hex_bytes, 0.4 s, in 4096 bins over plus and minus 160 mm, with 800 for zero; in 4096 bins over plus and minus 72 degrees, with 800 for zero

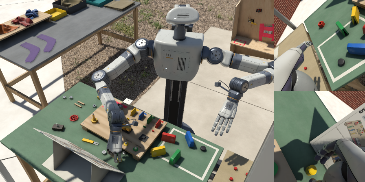R -126 1129 781, 0 100 0, -8 0 -100, 40, tips 15 19 124, 24 74 126, 6 75 125, -10 40 66, -21 39 60. L 423 1006 894, 0 100 0, 58 0 82, 96, tips 17 31 114, 27 -143 97, 4 -154 102, -18 -145 97, -38 -123 85. Base. Camera 2013, -2 65 76, 100 3 0

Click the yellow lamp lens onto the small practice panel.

7FB81A910800800800B5780883D7FB8047D17FA8007DA7FA8007F97F0800800800800800800800800800000800800800800800800800800800800800800800800800800800800
